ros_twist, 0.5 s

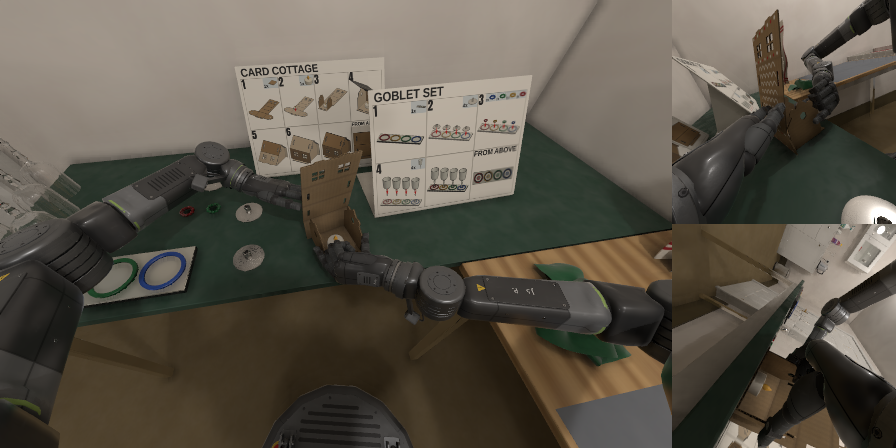R 460 20 46, 89 41 -21, -41 91 0, 74, tips 15 -21 120, 15 94 127, 6 43 73, -10 41 65, -21 40 59. L 524 140 39, -37 -39 -84, -13 92 -37, 30, tips 56 -103 75, 26 -143 97, 4 -153 102, -18 -144 98, -40 -122 87. Base. Head 3 40. Camera 163 5 473, 64 4 -77, 5 -100 -1

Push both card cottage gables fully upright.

right_twist: {linear: {x: 0.000, y: 0.000, z: 0.000}, angular: {x: 0.00, y: 0.00, z: 0.00}}
right_gripper: {position: 0.073}
right_thumb: {thumb_x: 0.000, thumb_y: -0.002, thumb_z: 0.000}
right_index: {index_x: 0.000, index_y: 0.000, index_z: 0.000}
right_middle: {middle_x: 0.000, middle_y: 0.000, middle_z: 0.000}
right_ring: {ring_x: 0.000, ring_y: 0.000, ring_z: 0.000}
right_little: {little_x: 0.000, little_y: 0.000, little_z: 0.000}
left_twist: {linear: {x: -0.003, y: -0.001, z: 0.000}, angular: {x: 0.00, y: 0.00, z: 0.00}}
left_gripper: {position: 0.030}
left_thumb: {thumb_x: 0.000, thumb_y: 0.000, thumb_z: 0.000}
left_index: {index_x: 0.000, index_y: 0.000, index_z: 0.000}
left_middle: {middle_x: 0.000, middle_y: 0.000, middle_z: 0.000}
left_ring: {ring_x: 0.000, ring_y: 0.000, ring_z: 0.000}
left_little: {little_x: 0.000, little_y: 0.000, little_z: 0.000}
cmd_vel: {linear: {x: 0.000, y: 0.000}, angular: {z: 0.000}}
head: {pan: 0.00, tilt: 0.00}
